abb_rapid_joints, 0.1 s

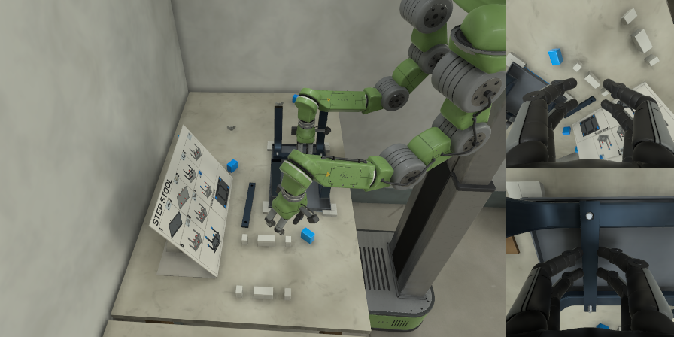R joints -17 -22 47 77 136 126 61, 411 -99 901, 0 0 -100, -3 100 0, 18, tips 19 -16 147, 18 18 146, -18 17 146, -18 -17 146. L joints 23 -17 67 64 65 -142 -97, 476 323 1027, 12 -12 -99, 69 72 0, 37, tips 18 27 146, 18 -27 146, -18 -27 146, -18 27 146. Torso joints 838. Base. Camera 477 947 1874, 9 -70 -71, -99 -9 -4
T_ROB_R: MoveAbsJ [-16.8,-22.5,46.8,76.6,135.5,125.6,60.5], vmax, fine, tool0;
T_ROB_R: g_MoveTo 17.6;
T_ROB_R: Set_thumb [18.6,-15.8,146.6];
T_ROB_R: Set_index [18.4,17.8,146.2];
T_ROB_R: Set_middle [-18.4,17.1,146.1];
T_ROB_R: Set_ring [-18.4,-16.7,146.0];
T_ROB_L: MoveAbsJ [23.0,-17.0,67.0,64.2,65.3,-142.2,-97.4], vmax, fine, tool0;
T_ROB_L: g_MoveTo 37.5;
T_ROB_L: Set_thumb [18.3,26.7,146.3];
T_ROB_L: Set_index [18.4,-26.8,146.2];
T_ROB_L: Set_middle [-18.4,-26.6,146.1];
T_ROB_L: Set_ring [-18.4,26.6,146.2];
Set_torso [838.2];
Set_base [0.0,0.0,0.0];

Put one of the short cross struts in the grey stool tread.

T_ROB_R: MoveAbsJ [-16.7,-22.6,46.6,76.6,135.6,125.5,60.5], vmax, fine, tool0;
T_ROB_R: g_MoveTo 5.0;
T_ROB_R: Set_thumb [18.6,-16.8,146.6];
T_ROB_R: Set_index [18.4,18.8,146.2];
T_ROB_R: Set_middle [-18.4,18.1,146.1];
T_ROB_R: Set_ring [-18.4,-17.7,146.0];
T_ROB_L: MoveAbsJ [17.8,-10.9,60.7,61.7,61.7,-139.1,-102.8], vmax, fine, tool0;
T_ROB_L: g_MoveTo 37.9;
T_ROB_L: Set_thumb [18.3,26.8,146.3];
T_ROB_L: Set_index [18.4,-27.2,146.1];
T_ROB_L: Set_middle [-18.4,-26.9,146.2];
T_ROB_L: Set_ring [-18.4,26.4,146.0];
Set_base [0.0,0.1,0.0];
